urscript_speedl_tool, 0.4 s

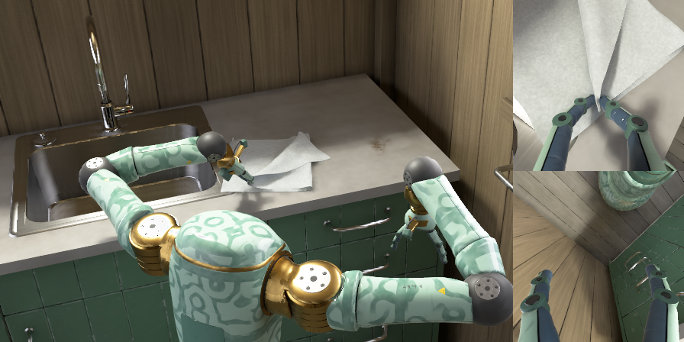R 246 869 1094, 0 100 0, -86 0 51, 83, tips 0 -50 96, 0 49 97. L -85 917 1463, 41 80 43, 73 0 -69, 0, tips 0 5 98, 0 -6 99. Camera 1856, -4 52 85, 100 7 0

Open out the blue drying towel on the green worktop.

speedl(in_tool([0.000, 0.000, 0.000, 0.00, 0.00, 0.00]), a=5) # right
rq_move(0) # right
set_thumb([0.000, 0.000, 0.000]) # right
set_index([0.000, 0.000, 0.000]) # right
speedl(in_tool([-0.018, -0.022, -0.021, 0.00, 0.00, 0.00]), a=5) # left
rq_move(255) # left
set_thumb([0.000, 0.000, 0.000]) # left
set_index([0.000, 0.000, 0.000]) # left
